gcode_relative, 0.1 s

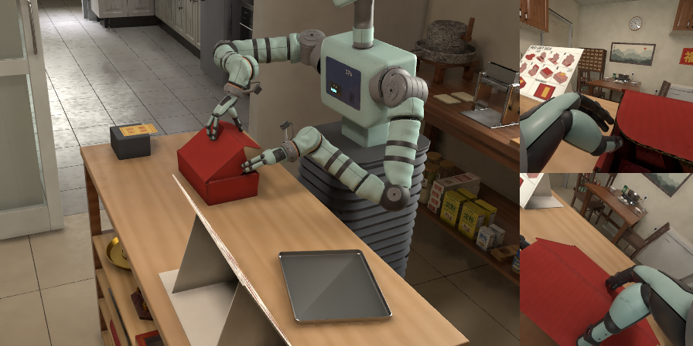R 494 -39 156, -13 18 -98, 99 0 -13, 81, tips 13 -8 104, 18 87 105, 4 87 105. L 494 98 107, 63 -56 -53, -74 -63 -21, 19, tips 13 -24 105, 18 -56 105, 3 -54 105. Base. Camera 1242 1450 877, -45 -77 -46, -87 48 5

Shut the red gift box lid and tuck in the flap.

T1 G91 G1 X0.4 Y-0.3 Z-2.0 A-0.1 B-1.8 C0.0 S77.9
T1 M100 (thumb) 0.0 3.1 0.4
T1 M100 (index) 0.0 -1.0 0.5
T2 G91 G1 X-4.1 Y6.8 Z2.1 A0.0 B0.0 C-3.3 S22.5
T2 M100 (thumb) -0.2 1.0 0.0
T2 M100 (middle) 0.0 -1.3 -0.1
